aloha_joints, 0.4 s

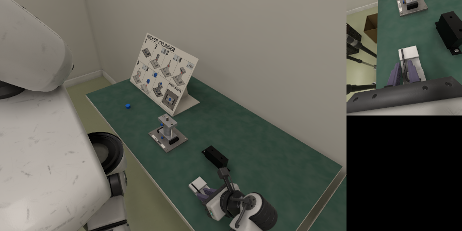R joints 106 66 -81 127 -61 97 -68, 505 -110 29, -5 70 -71, 100 8 1, 20. Torso joints 577. Base. Camera 231 -327 669, 42 62 -66, 83 -55 1
[1.853, 1.159, -1.415, 2.216, -1.059, 1.688, -1.181, 0.18, 0.577, 0.000, 0.000, 0.000]

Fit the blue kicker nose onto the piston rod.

[1.801, 1.236, -1.286, 2.236, -0.933, 1.687, -1.087, 0.18, 0.577, 0.000, 0.000, 0.000]
